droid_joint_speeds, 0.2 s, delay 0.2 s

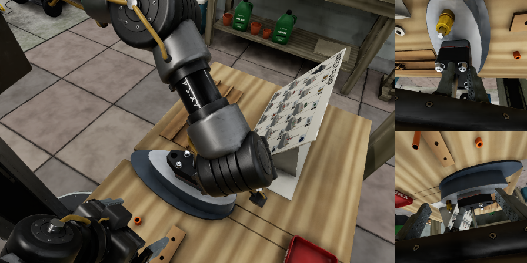R joints 58 22 -59 115 -80 -26 92, 466 -7 991, 17 56 -81, -96 29 0, 110. L joints 94 -9 -144 51 -77 49 -71, 544 162 943, -40 24 -88, -52 -85 0, 22. Torso joints 815. Base. Camera 602 -128 1468, -18 61 -77, 94 34 5

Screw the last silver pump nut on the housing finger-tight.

[0.02, 0.00, 0.01, 0.00, -0.01, 0.02, 0.02, 0.00, -0.03, 0.15, 0.12, -0.10, 0.01, 0.16, 0.56, 0.80, -0.008, 0.000, 0.000, 0.00]
